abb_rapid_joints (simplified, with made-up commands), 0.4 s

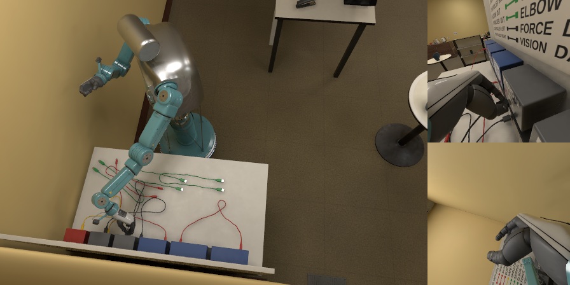R joints 38 2 -45 127 8 -29 136, 371 107 525, -14 81 58, 99 17 0, 17, tips 15 24 125, 15 70 125, 7 43 74. L joints 63 34 2 34 -33 -96 130, 472 697 176, 21 48 -85, 90 -44 -2, 3, tips 16 -34 124, 18 -58 126, 7 -46 62. Torso joints 381. Base. Camera 105 1068 1781, -11 -36 -92, -92 39 -4
T_ROB_R: MoveAbsJ [37.9,2.1,-44.7,127.4,7.7,-29.2,136.0], v10, fine, tool0;
T_ROB_R: g_MoveTo 17.0;
T_ROB_R: Set_thumb [14.6,24.4,124.5];
T_ROB_R: Set_index [15.4,69.6,125.3];
T_ROB_R: Set_middle [6.5,43.3,73.9];
T_ROB_L: MoveAbsJ [63.2,33.5,1.8,33.7,-33.1,-95.8,130.4], v10, fine, tool0;
T_ROB_L: g_MoveTo 2.8;
T_ROB_L: Set_thumb [15.7,-34.1,124.2];
T_ROB_L: Set_index [18.1,-58.3,126.2];
T_ROB_L: Set_middle [6.5,-45.6,62.3];
Set_torso [380.8];
Set_base [0.0,0.0,0.0];

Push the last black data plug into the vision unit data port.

T_ROB_R: MoveAbsJ [38.1,1.8,-44.8,126.8,7.7,-29.1,135.9], v10, fine, tool0;
T_ROB_R: g_MoveTo 17.1;
T_ROB_R: Set_thumb [14.8,24.4,124.6];
T_ROB_R: Set_index [15.4,69.3,125.3];
T_ROB_R: Set_middle [6.5,43.3,73.5];
T_ROB_L: MoveAbsJ [76.2,33.4,-1.8,11.4,-36.4,-85.4,136.0], v300, fine, tool0;
T_ROB_L: g_MoveTo 0.0;
T_ROB_L: Set_thumb [23.7,-69.1,106.2];
T_ROB_L: Set_index [23.1,-23.3,106.2];
T_ROB_L: Set_middle [6.5,-45.7,62.8];
Set_base [0.1,0.1,0.0];
